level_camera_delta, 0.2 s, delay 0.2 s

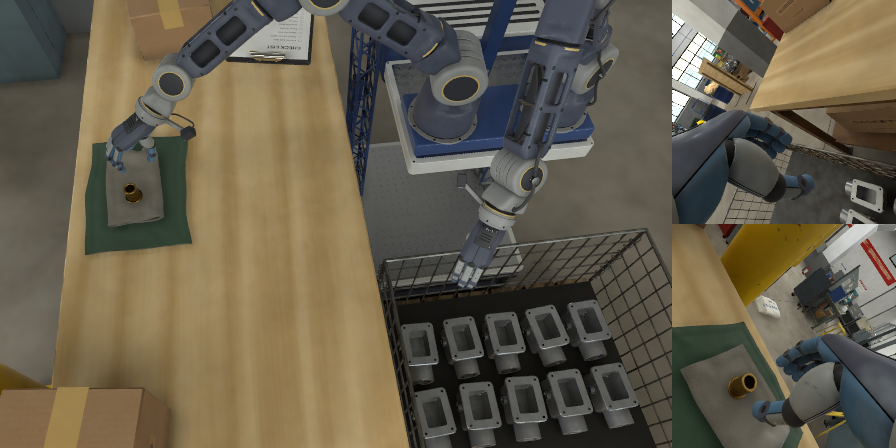R -390 922 659, -13 99 -6, -86 -15 -48, 46, tips 13 10 104, 18 68 105, 3 69 105, -11 68 102. L 270 939 435, -4 100 -8, 45 9 89, 41, tips 13 -12 104, 17 -66 105, 3 -66 105, -10 -66 102. Camera 1049, 2 87 49, 100 -3 0

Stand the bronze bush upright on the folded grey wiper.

R570460538500500500501t500500500m500501500r500500500 L500500500500500500499t500501500i500499500m500500500r499500501
